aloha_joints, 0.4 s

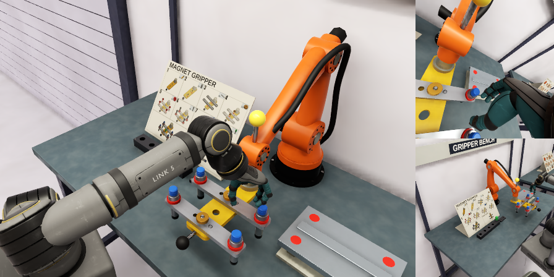R joints -83 -55 -76 95 -69 70 29, 458 -233 239, -9 3 -100, 92 -38 -10, 40, tips 13 13 105, 17 66 106, 3 66 105. Torso joints 556. Base. Camera 105 -602 782, 45 67 -60, 83 -55 1
[-1.447, -0.961, -1.333, 1.665, -1.198, 1.226, 0.505, 0.50, 0.013, 0.013, 0.105, 0.017, 0.066, 0.106, 0.003, 0.066, 0.105, 0.556, 0.000, 0.000, 0.000]

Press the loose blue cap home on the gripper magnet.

[-1.468, -0.968, -1.334, 1.638, -1.183, 1.272, 0.485, 0.50, 0.013, 0.012, 0.105, 0.017, 0.066, 0.106, 0.003, 0.066, 0.105, 0.556, 0.000, 0.000, 0.000]
